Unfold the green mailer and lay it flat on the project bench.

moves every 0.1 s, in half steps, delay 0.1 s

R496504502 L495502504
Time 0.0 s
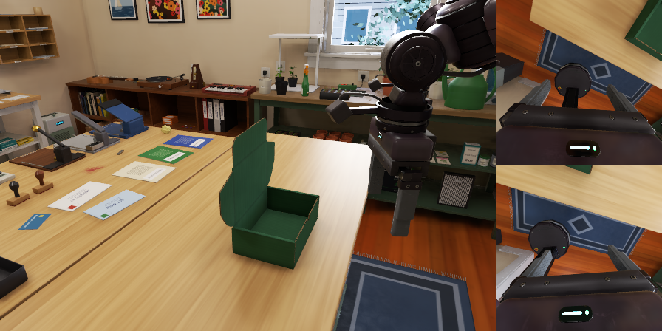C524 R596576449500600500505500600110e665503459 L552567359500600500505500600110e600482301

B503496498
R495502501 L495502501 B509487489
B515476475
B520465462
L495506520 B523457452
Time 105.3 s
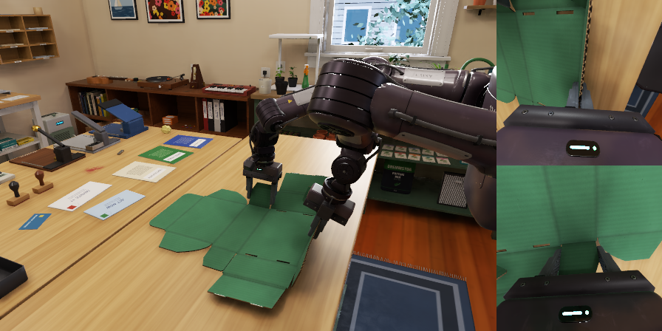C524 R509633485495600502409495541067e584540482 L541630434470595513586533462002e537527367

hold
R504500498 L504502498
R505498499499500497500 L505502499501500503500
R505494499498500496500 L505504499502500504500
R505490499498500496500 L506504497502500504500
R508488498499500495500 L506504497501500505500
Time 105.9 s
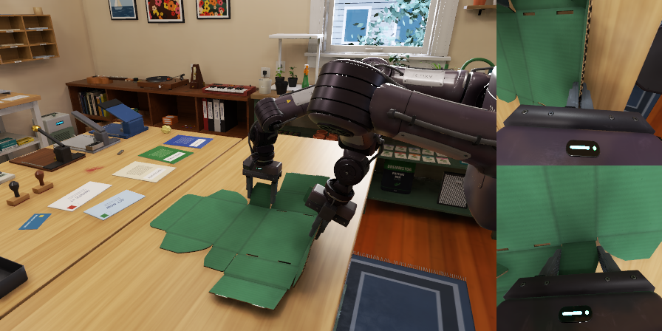C524 R509632485497600501409497541067e584540481 L541630434468594514586534462002e537527368

R511484497498500492500 L507506495500500507500
R512484495496500491500 L508506493502502508500
R512482495496500491500 L508506493502500508500
R512484495498500492500e484512460 L510506494502500508500
R512484495497500494500 L510504494500500507500
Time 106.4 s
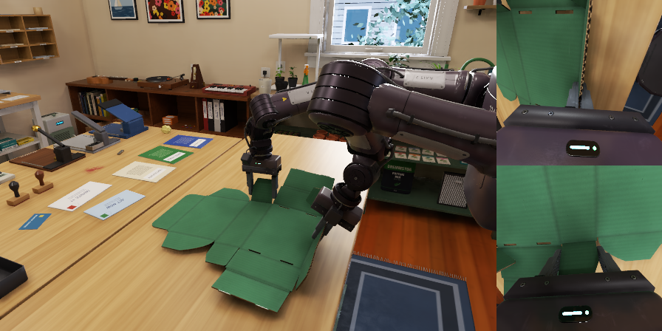C524 R510628485504600498409505541067e581540476 L543631433462591517583541464002e537527369

R512488495497500494500 L509504496501500505500
R513490498499500495500 L509506496
R512492495e499492490 L507504495499502502500
R509492496499500497500e497488494 L505504496498502503500
hold
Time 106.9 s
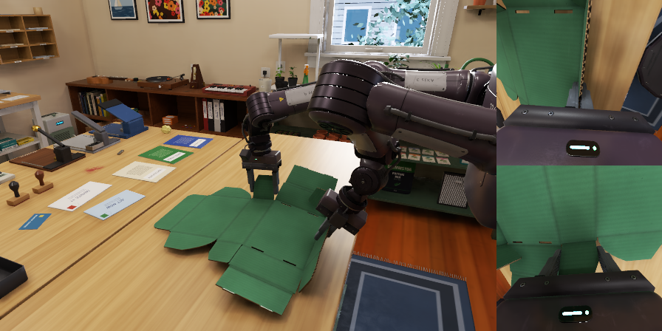C524 R512624484509599496409510541067e580541470 L544632432457588519581547465002e538527372

hold
hold
R507500500
hold
hold
R507500500500500500533
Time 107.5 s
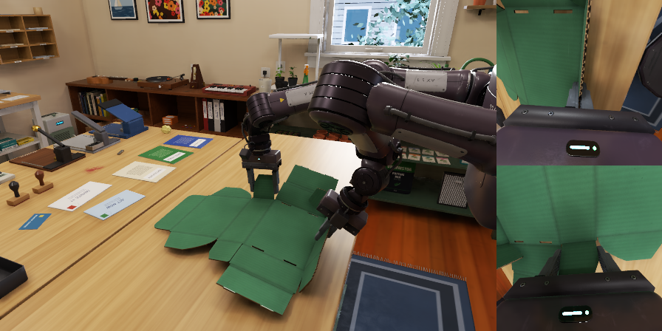C524 R512624484510599496409511540067e580540470 L545632432457588519581547465002e538528373

hold
hold
hold
hold
hold
hold
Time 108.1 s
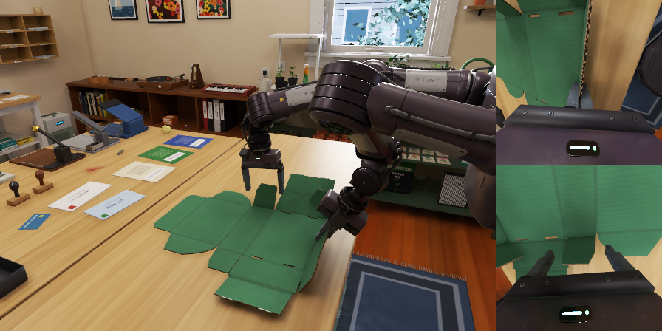C524 R512624484510599496409511540100e580540470 L545632432457588518581547464002e538528373

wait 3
R505498496502500501505
R505492491 L501498498503500499500
R503486488501500503500 L501496498504500498500
R501482487501500505500 L501496498503500495500
R503478483501500505500 L501494498503500495500
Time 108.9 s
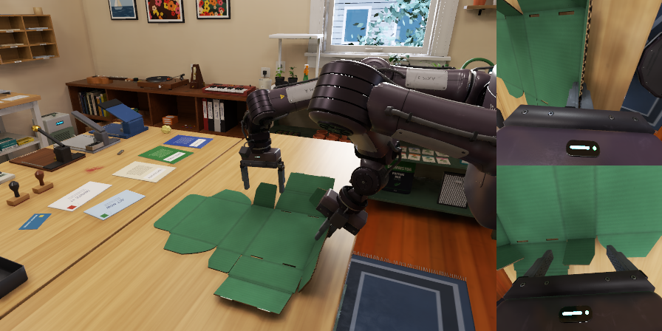C524 R511622482509599496409510541105e580538470 L545631432458589520581546465002e538527371

R507474481503500506500 L501492498506500494500
R511474476503500506505 L501492498508500493500
R519474474503500506500 L499492497507500492500e493486464
R526478476503500506500 L499490497507500492500
R531482483501500505500 L501492498507500492500
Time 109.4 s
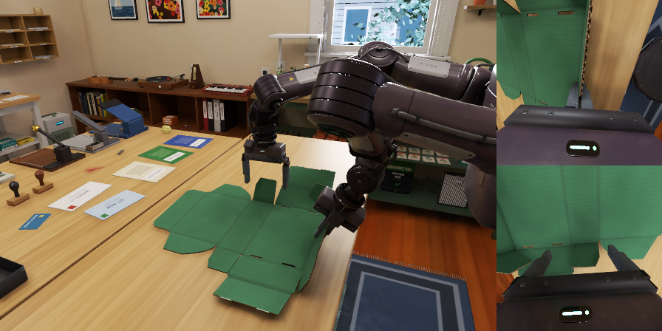C524 R513614476502600499409502541110e584530479 L544629431464590524584542467002e536526364

R530490487501500503500 L503494499507500492500
R528494488 L500494500506500494500
R525496489500500500500e512484511 L499494497503500495500
R522498490 L499496497503500495500
R518500492
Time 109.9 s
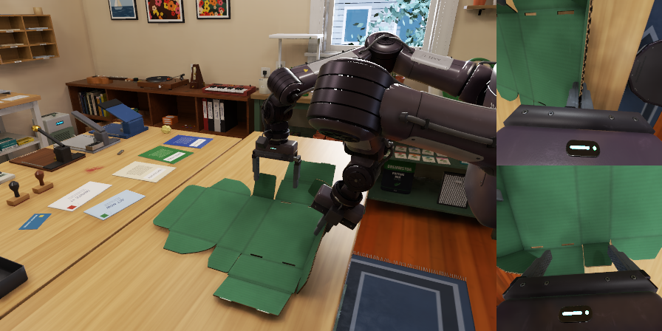C524 R520611473500600500409500541110e590524488 L544627431469591528586539468002e535525357

R511502497500500500500e503490499
hold
hold
hold
R505504503 L503500499503500499500
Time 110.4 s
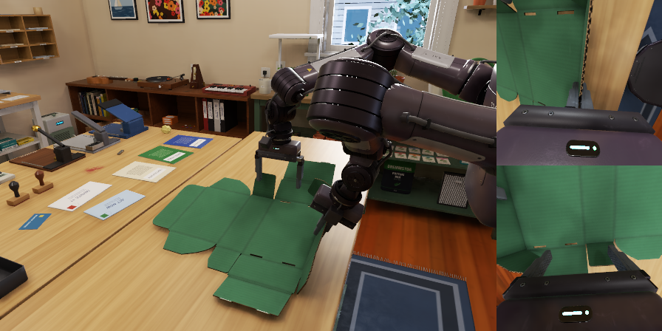C524 R521612472500600500409500541110e592522490 L544627431470591528587538468002e535525356

R508506509
R510508515
R511508518
R512510519
R513512521
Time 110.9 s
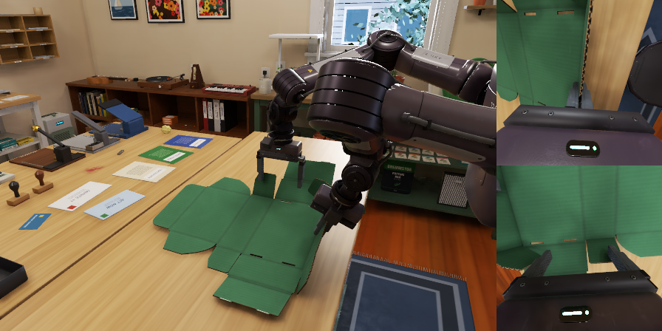C524 R523613476500600500409500541110e593523492 L544626431470591528587538468002e535525355

R514514524
R515518527
R516522528
R516526528
R512528523
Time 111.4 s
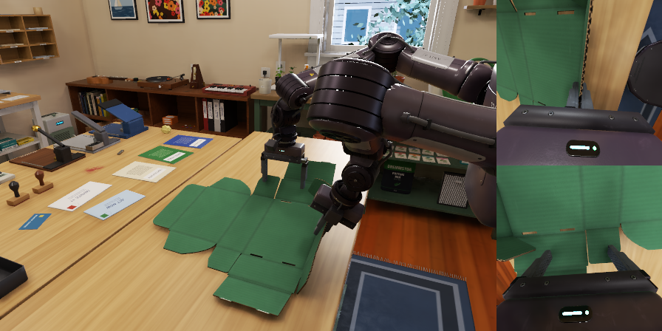C524 R526617482500600500409500541110e596525497 L544626431470591528587538468002e535525356

R509530517
R507532511
R507530508
R506526506
R502522504
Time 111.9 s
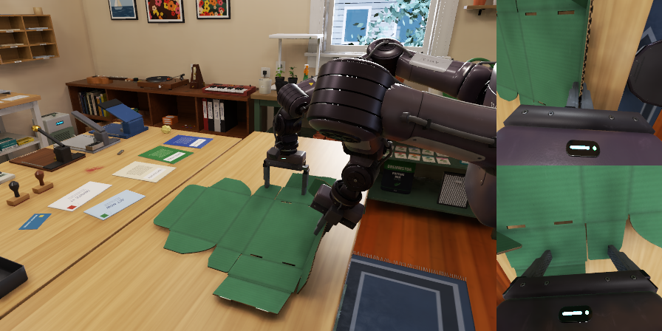C524 R528626487500600500409500541110e597529499 L544627431470591528587538468002e535525356

R501518503
R502516501
hold
hold
hold
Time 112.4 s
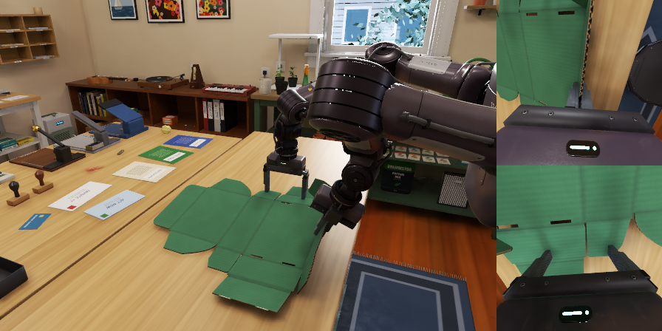C524 R528629488500600500409500541110e596531499 L544626431470591528587538468002e535525356

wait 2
R503504499
R503504499499500497500
R503504499
R501504498499500497500
R502498497
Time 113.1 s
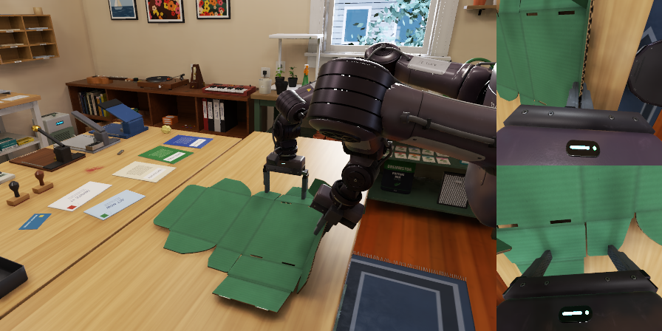C524 R528630488501600499409502541110e596532499 L544626431470591528587538468002e535525356

R502490497
R502486497501500503500
R500486496 L503502499503500499500
R501484494
R500482493e499482490
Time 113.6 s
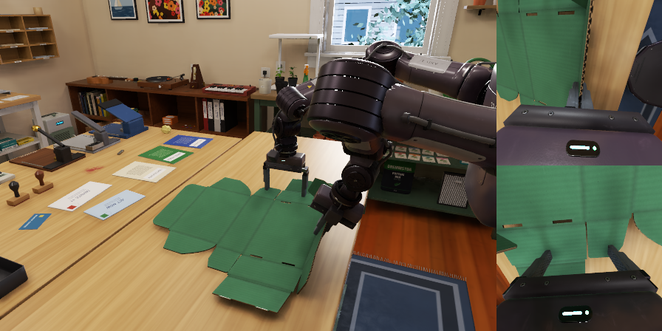C524 R528627488501600499409501541110e596530499 L544626431470591529587539468002e534525355

R500480493501500503500
R499478490
R498478487
R496478484502500501500
R495476476
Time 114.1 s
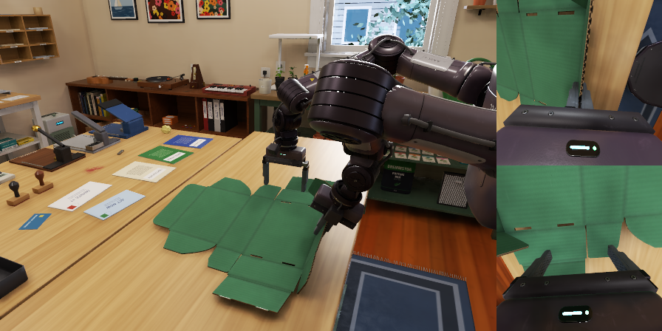C524 R527621486500600500409500541110e597527498 L544626431470591529587539468002e535525355

R496474470
R498478464
R500480461
R503482455
R506484453
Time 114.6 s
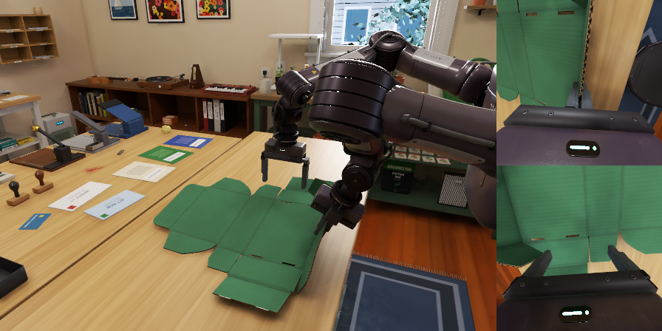C524 R526615477500600500409499541110e595524495 L544626431470591529587539468002e535525355

R520490461
R535496476
R539500500
R537502519
R536504525e527490525
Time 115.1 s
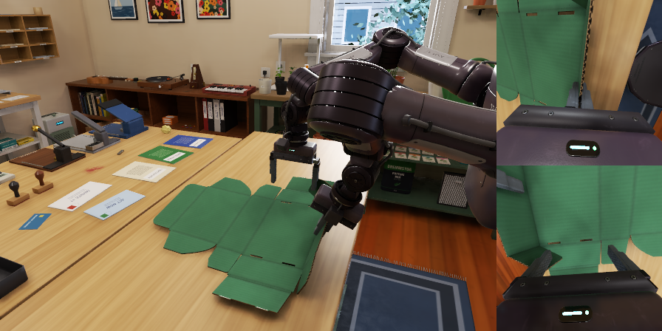C524 R533612471499600501409499541110e598522497 L544626431470591529587539468002e535525355

R537504524
R538506518
R540510511
R537510508
R533510503
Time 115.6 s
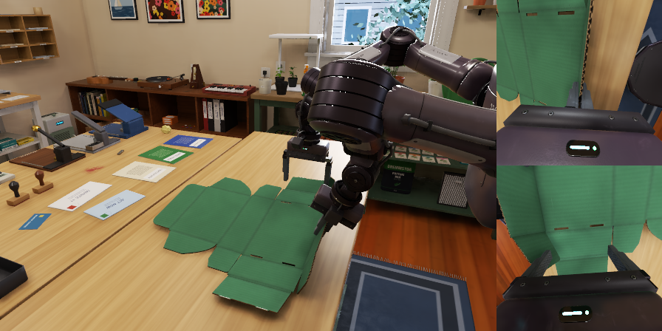C524 R543614476499600500409499541110e606521505 L544626431470591529587539468002e535525355

R527512497
R525512493
R520510493
R517510494
R516510493
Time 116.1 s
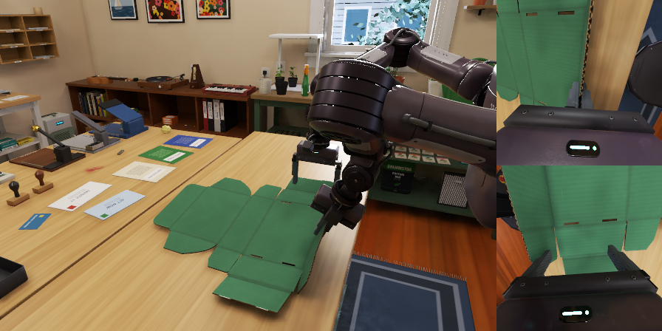C524 R549616475499600500409499541110e610522509 L544626431470591529587539468002e535525355

R516510493
R515508495
R513508494
hold
hold
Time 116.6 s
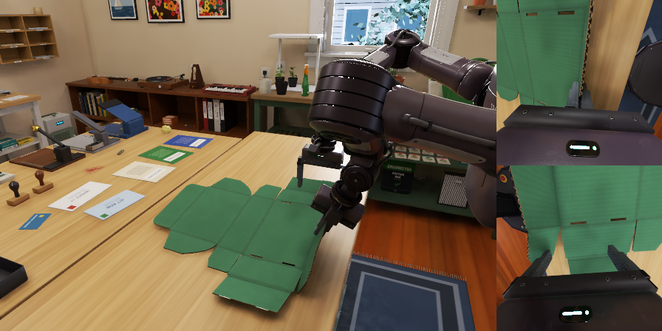C524 R552618474500600500409500541110e612524510 L544626431470591529587539468002e535525355

hold
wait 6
R491494499500500500494 L503502499502500501500
R479488500500500500486 L503502499502498504500
R469486501e480486482 L503502499500498507500
R468490500500500500473 L503502499499500509500
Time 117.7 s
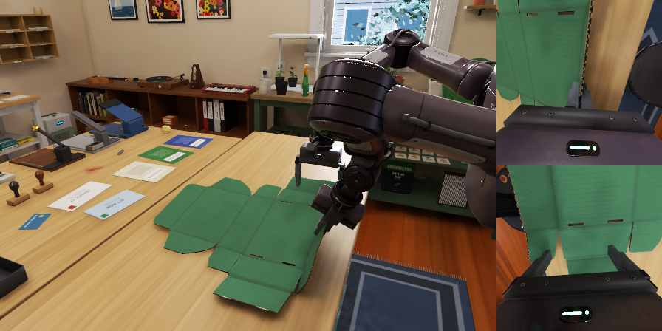C524 R551617474500600500409500540110e610523509 L544626431469591529586539469002e535525356

R463496497501500503500 L503502499499500509500
R457500494503500506479 L504502498500500512500
R448504486504500509500 L504502498499498513500
R442508476504500509473 L504502498498498515500
R436510470504500509500 L503502499500500516500
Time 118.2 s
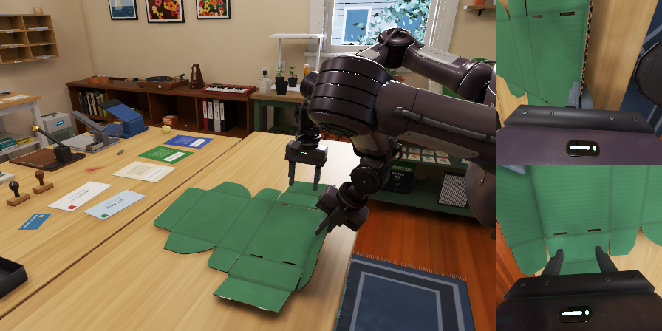C524 R540615474497600501409497540061e603523503 L544627431461588528583547469002e536525363

R434512471506500510478 L504500500500500516500
R435514472506500513500e461504455 L505500499500500516500
R441516475505500515487 L504500500501500514500
R448514477506500513500 L504500500501500514500
R456516479505500512495 L504498500501500514500e516492532
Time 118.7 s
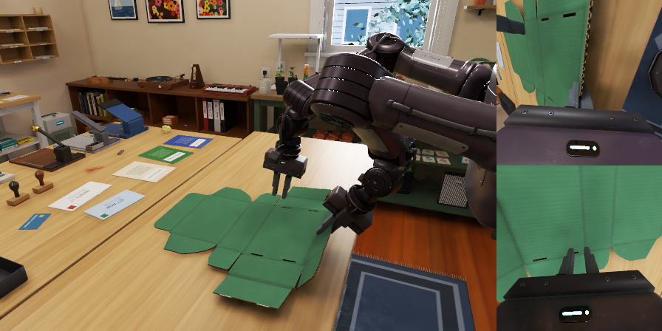C524 R520619466486599506410485540013e593525492 L545627431447581527575559469002e539526374

R464518482503500511500 L504498500500500512500
R470516487504500509493 L504500500501500510500e518484524
R475514488503500506500 L503500499500500507500e519480523
R481512489503500506500 L503500499500500507500e517480519
R491508492
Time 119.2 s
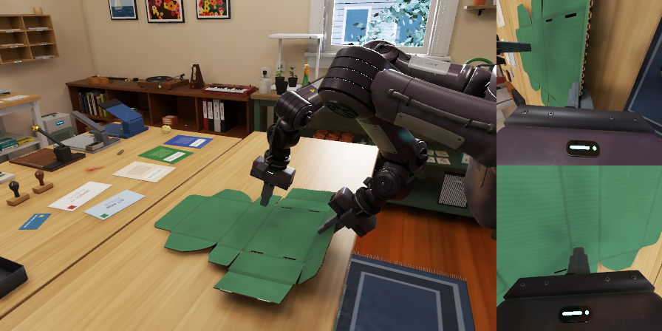C524 R510623462478597510411476539000e587529485 L546626432440575527569566470002e544524383

R499504497
hold
hold
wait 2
R501502498e496494495 Le499490497
Re496490495 Le497488501
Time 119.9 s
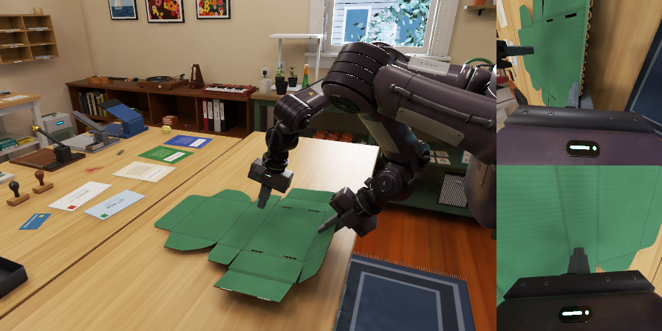C524 R508624461476597511412474539000e587530484 L546626432439574527568567470002e546523385

hold
R503504499e496490495 L503504499e498490503
Re494486494 Le500486504
Re494484494 Le499484506
Re494486494 Le499486506
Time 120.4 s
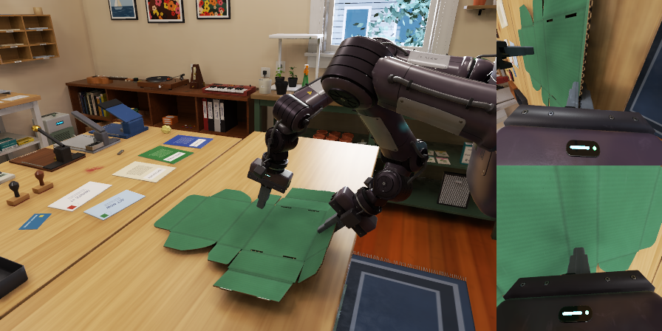C524 R508624461476597511412474539000e586527484 L546626432439574527568567470002e546521387

Re494482494 Le499484506
Re493484492 Le499484506
Re493482492 Le499482506
Re494482490 Le500482507
Re494482490 Le501482505
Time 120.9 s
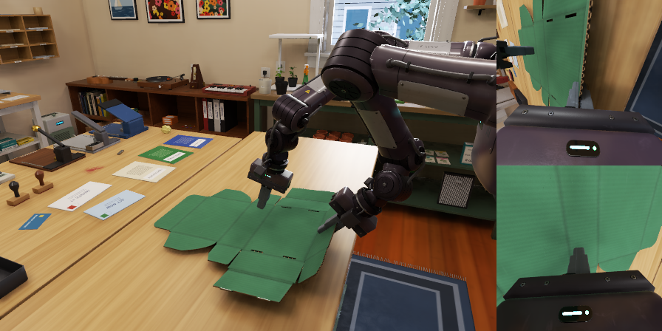C524 R508624461476597511412474539000e584523482 L545626432439574527568567470002e546519390

Re496484491 Le500484504
Re496484491 Le501482503
Re495484488 Le501480505
Re495484488 Le503480506
Re495484488 Le504480505
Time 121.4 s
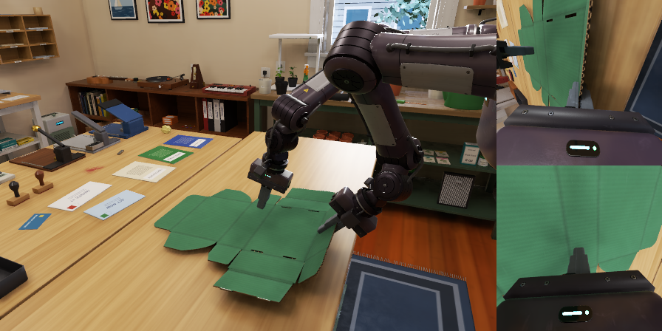C524 R508624461476597511412474539000e583519480 L546626432439574527568567470002e547516393

Re497486489 Le502480504
Re498486487 Le502480504
R503500499e498488487 Le503482502
hold
Re498492492 Le502486501
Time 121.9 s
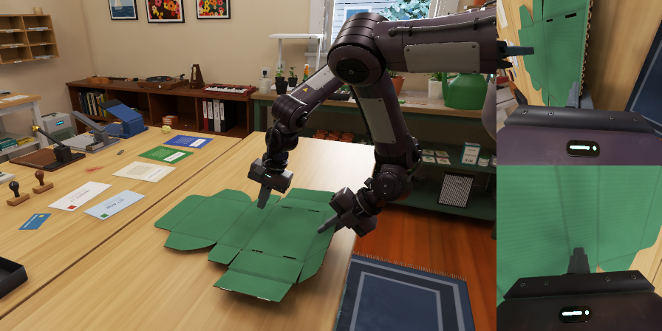C524 R508624461476597511412474539000e582516477 L546626432439574527568567470002e549513395

L501498498
Re498492492 Le500484500
R504500498
hold
hold
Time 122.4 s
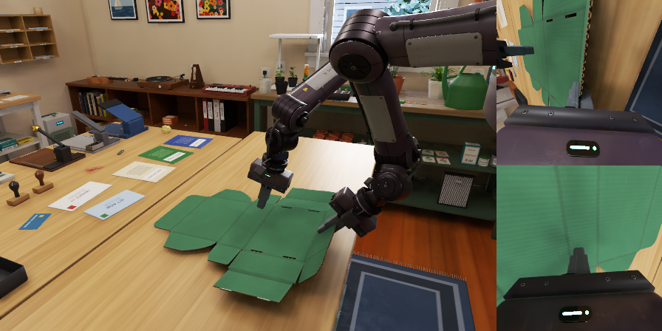C524 R508624461476597511412474539000e582515476 L545626432439574527568567470002e550512395

hold
R502500501 L503498499501500505500
R502504501 L503496499505500512500e495518493
R501506498 L503494499507500516500e491532483
R502506497 L502492497508500518500e492542477
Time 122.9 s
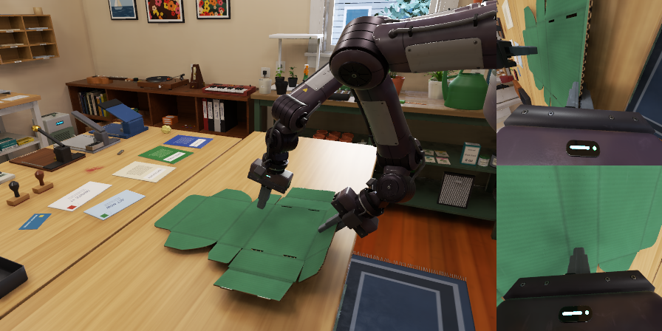C524 R508624461476597511412474539000e582515476 L546626432436572528565570471002e550515395

R500506496 L502490497510498522500e496556475
R499508497e500512496 L504490498511498525500e499574465
R499508497 L506490501512500528500e500600440
R498508499 L506490501515502530500e502612409
R498510499 L500488496515500534500e509594413
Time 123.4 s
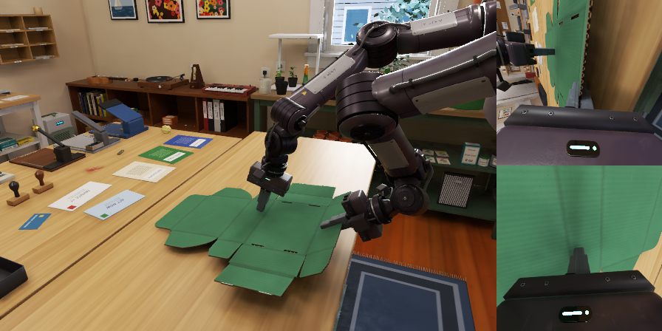C524 R507626461476597511412474539000e582517475 L547623432422553534548585479002e550534385

R499512497 L497488494516498537500
R498512499 L499488497515500534500
R499512502 L503488499513500533500e511514497
R499510502 L502488501513500530500
R500510500 L500490500513500526500e506502510
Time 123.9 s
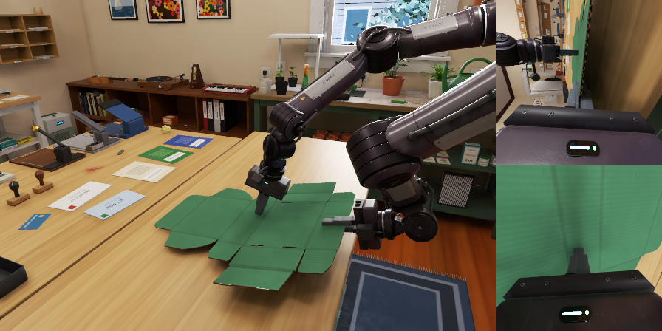C524 R506629461476597511412474539000e582520472 L546619431411522539519598491002e554551373

R500508500 L503494499510500522500e500492516
R500506500 L503494499508500518500e496482523
R500504500 L502494501507500516500e494476527
R503504499 L500494500506502513500e493476524
R503504499
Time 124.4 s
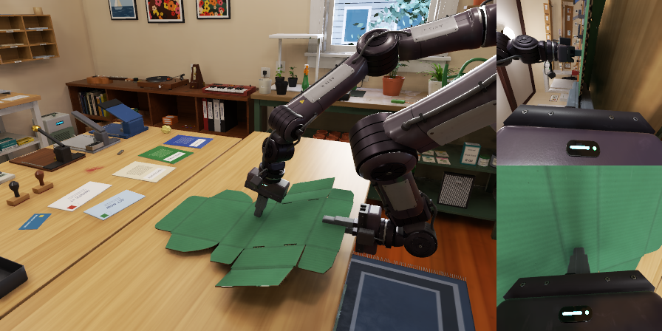C524 R506631461476597511412474539000e582522471 L546617431408503539503600499002e556549378

L502500501501502503500
hold
R503502499
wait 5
L501500498502502501500
hold
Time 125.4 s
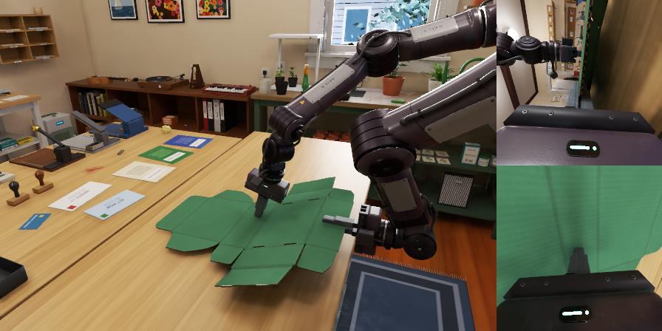C524 R506631461476597511412474539000e582522471 L546617431408500540500600499002e556549380

hold
hold
R502502501 L504504500500500500500
R502504501 L504508500499500497500
R500508500 L504514500497500494500
R500510500 L504518498496500491500
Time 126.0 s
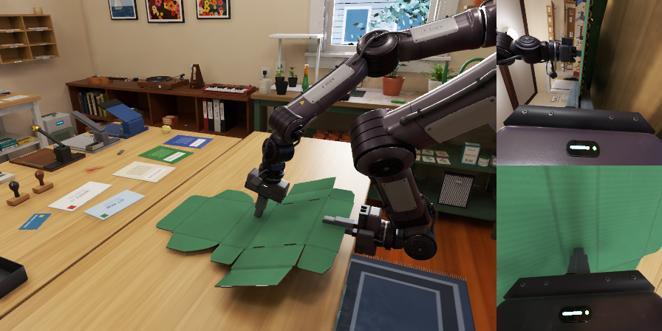C524 R506632461476597511412474539000e582522470 L546618431408501540501600499002e556548380

R500510500 L502522497495500488500
R498510499e503516490 L501526498494500487500
R499512497 L503530499494500487500
R502512501 L503532499494500487500
R499508502 L503530499494500487500
